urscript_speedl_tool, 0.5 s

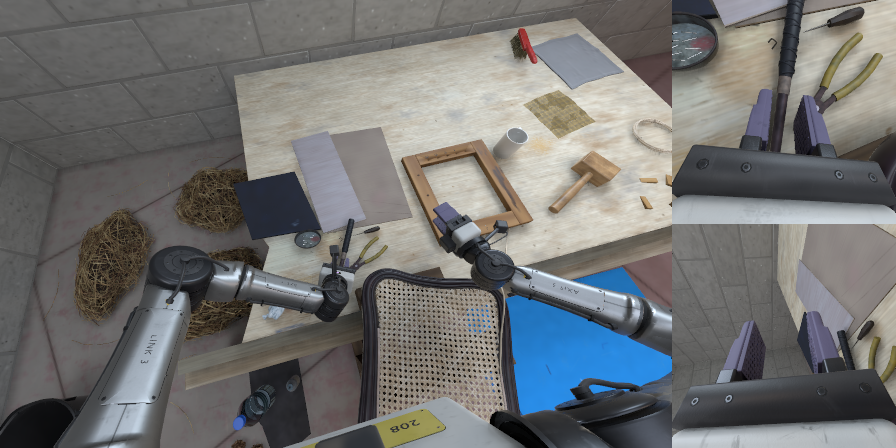R 277 578 267, -37 25 89, 30 94 -14, 45. L 14 747 178, 16 69 71, 98 0 -22, 26. Base. Camera 816, 0 92 39, 100 0 0

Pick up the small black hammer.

speedl(in_tool([0.000, 0.000, 0.000, 0.00, 0.00, 0.00]), a=5) # right
rq_move(134) # right
speedl(in_tool([-0.049, 0.001, 0.062, 0.01, 0.00, -0.01]), a=5) # left
rq_move(185) # left
set_base([0.000, 0.000, 0.000])
